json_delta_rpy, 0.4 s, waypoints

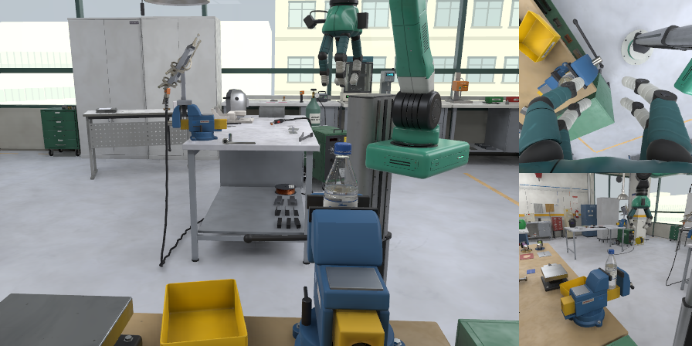R 124 -462 467, -1 0 -100, -28 96 1, 54, tips 18 -38 147, 18 32 147, -18 32 147, -18 -32 147. Camera 725 -1242 492, -72 65 -24, 67 74 0

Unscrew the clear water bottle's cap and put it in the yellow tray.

{"arm": {"position": {"x": 56.8, "y": -55.8, "z": -24.7}, "rotation": {"roll": 0.0, "pitch": -0.1, "yaw": 7.1}, "grip": 0.27, "thumb": {"thumb_x": 0.0, "thumb_y": 10.0, "thumb_z": 0.0}, "index": {"index_x": 0.0, "index_y": -3.4, "index_z": 0.0}, "middle": {"middle_x": 0.0, "middle_y": -3.4, "middle_z": 0.0}, "ring": {"ring_x": 0.0, "ring_y": 3.4, "ring_z": 0.0}}}
